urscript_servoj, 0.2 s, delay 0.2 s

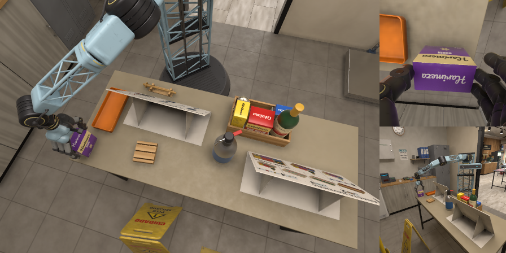R joints 44 90 -57 54 -111 -64 128, 407 -790 118, -1 1 -100, 75 -67 -1, 96, tips 0 -58 180, 30 74 178, 0 61 180, -30 61 180. Torso joints 735. Camera 937 -462 1003, -36 15 -92, 46 89 -4
servoj([0.7642, 1.5794, -0.9985, 0.9509, -1.9312, -1.1162, 2.2406])
rq_move(93)
set_thumb([0.000, -0.058, 0.180])
set_index([0.030, 0.074, 0.178])
set_middle([0.000, 0.061, 0.180])
set_ring([-0.030, 0.061, 0.180])
set_torso([0.735])

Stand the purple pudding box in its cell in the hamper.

servoj([0.7373, 1.4916, -1.0125, 1.0327, -1.9523, -1.1454, 2.2081])
rq_move(118)
set_thumb([0.000, -0.033, 0.178])
set_middle([0.000, 0.046, 0.180])
set_ring([-0.030, 0.046, 0.180])
